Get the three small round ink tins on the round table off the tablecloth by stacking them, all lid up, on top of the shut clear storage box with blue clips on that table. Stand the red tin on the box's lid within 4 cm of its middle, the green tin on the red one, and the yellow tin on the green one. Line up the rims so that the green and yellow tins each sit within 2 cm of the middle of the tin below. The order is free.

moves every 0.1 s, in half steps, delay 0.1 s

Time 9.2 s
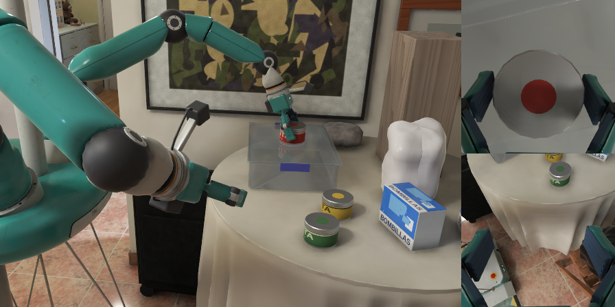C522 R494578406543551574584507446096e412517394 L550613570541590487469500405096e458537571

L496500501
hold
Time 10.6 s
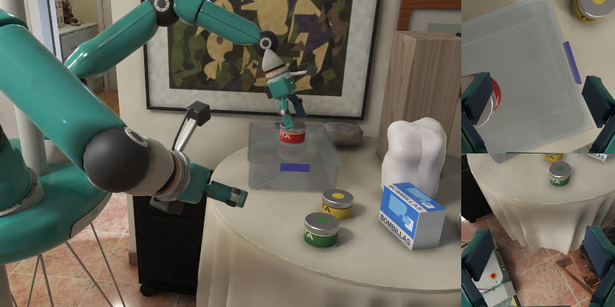C522 R494578406543551574584507446096e412517394 L547597538541589480456500410096e454525559

L505528394497516497500
L507532394497516497500
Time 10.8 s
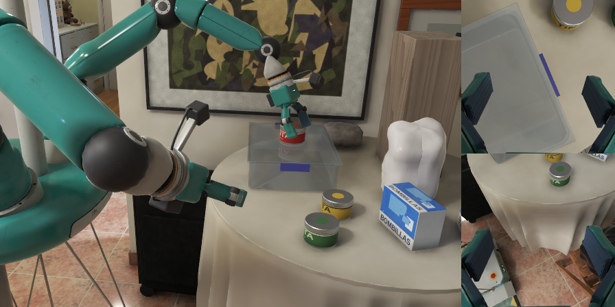C522 R493578406543551574584507446096e412517394 L548600526540588476450500413096e457527554

L509536395497516497500
L508538397498516495500
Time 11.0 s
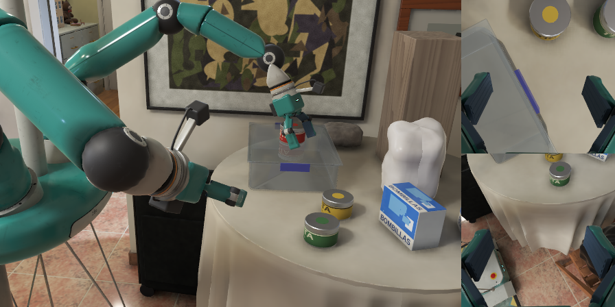C522 R494578406543551574584507446096e412517394 L549604515540588473445499416096e460530548

L508538397498516495500
L507540399497516497500
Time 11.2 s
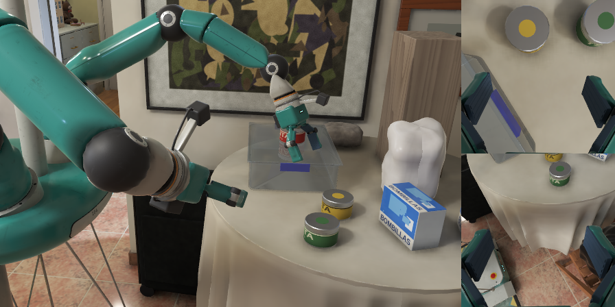C522 R494578406543551574584507446096e412517394 L551608503539587470440500420096e462534542

L507544401497516497500
L508546401498516495500
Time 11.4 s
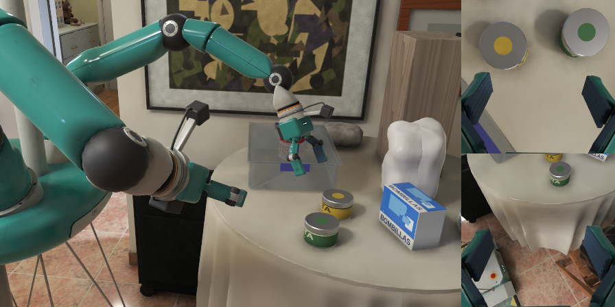C522 R493578406543551574584507446096e412517394 L552612492538586467435499424096e465540536

L509548406498514495500
L509544418497510497500
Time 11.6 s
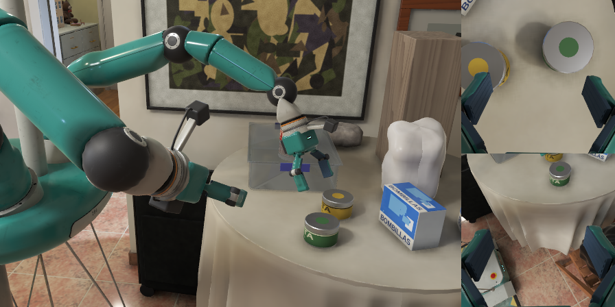C522 R494578406543551574584507446096e412517394 L553618482537586465431500427096e467547529

L506540434499508497500
L503532454
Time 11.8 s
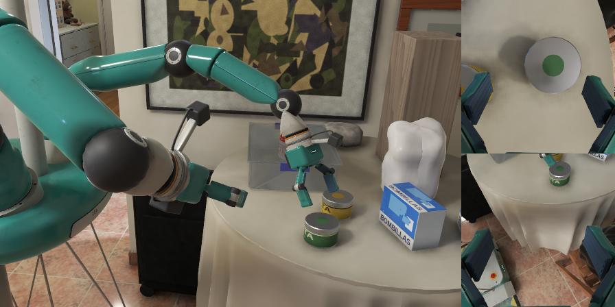C522 R494578406543551574584507446096e412517394 L554622474537585463429500430096e468555523

L503526472
L502514488
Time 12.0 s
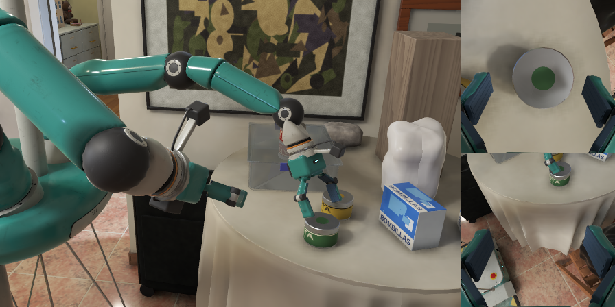C522 R494578406543551574584507446096e412517394 L555625471537585463429500430096e468560520

L497506497
hold
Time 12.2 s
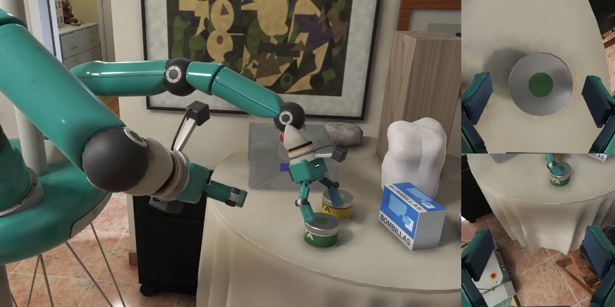C522 R494578406543551574584507446096e412517394 L555625470537585463429500430096e468561520

hold
hold
hold
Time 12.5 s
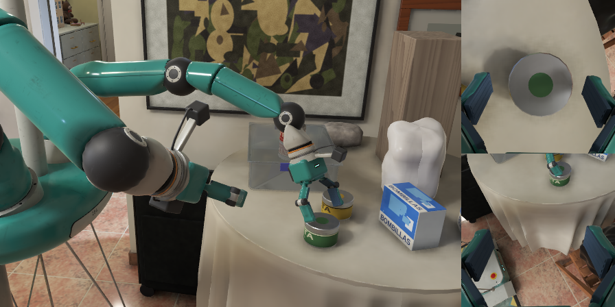C522 R494578406543551574584507446096e412517394 L555625470537585463429500430096e468561520

L495502502
hold
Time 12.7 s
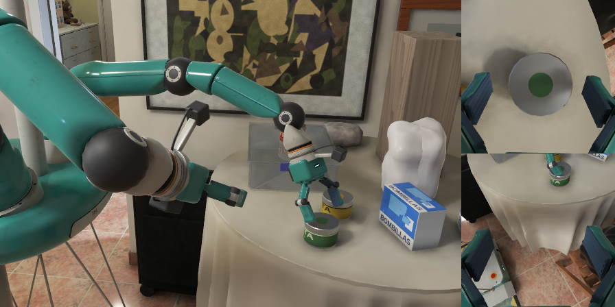C522 R494578406543551574584507446096e412517394 L555626470537585463429500430096e468561520

L495500502
hold
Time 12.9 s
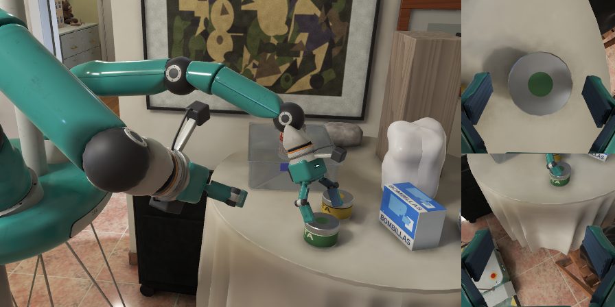C522 R494578406543551574584507446096e412517394 L555626470537585463429500430096e468560520

hold
L496516499
